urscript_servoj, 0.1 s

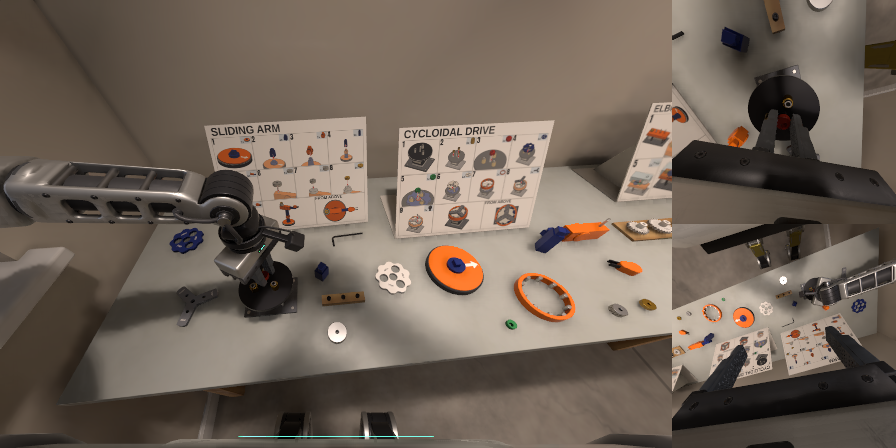R joints 156 1 -115 53 -24 115 -128, 340 -17 613, 0 0 -100, 0 100 0, 110. L joints 86 45 -105 122 -102 77 -34, 345 147 114, 0 0 -100, -92 39 0, 19. Torso joints 458. Base. Head 0 49. Camera 118 0 528, 66 0 -75, 0 -100 0
servoj([2.7275, 0.0192, -2.0105, 0.9200, -0.4241, 2.0153, -2.2389]) # right
rq_move(0) # right
servoj([1.5040, 0.7797, -1.8255, 2.1372, -1.7770, 1.3465, -0.5884]) # left
rq_move(211) # left
set_torso([0.458])
set_base([0.000, 0.000, 0.0000])
set_head([0.0008, 0.8492])

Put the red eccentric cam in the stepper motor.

servoj([2.7259, 0.0177, -2.0109, 0.9169, -0.4247, 2.0163, -2.2399]) # right
servoj([1.4856, 0.7759, -1.8376, 2.1261, -1.8011, 1.3345, -0.5922]) # left
rq_move(255) # left
